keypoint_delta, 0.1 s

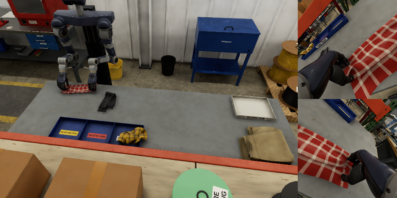R -777 1164 1359, 0 100 -1, -9 -1 -100, 37, tips 15 22 125, 21 74 126, 4 73 126, -12 73 122, -28 75 109. L -532 1163 1344, 0 100 -1, 9 1 100, 36, tips 15 -22 125, 21 -73 126, 4 -73 126, -12 -74 122, -28 -91 109. Base. Camera 1183, -1 70 71, 100 2 0

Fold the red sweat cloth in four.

R501500506499500492501500509t500504500i500494500m500495500r500493500l500495500 L501500506499500491500500508t500496500i500506500m500506500r500507500l500500500 B500500500
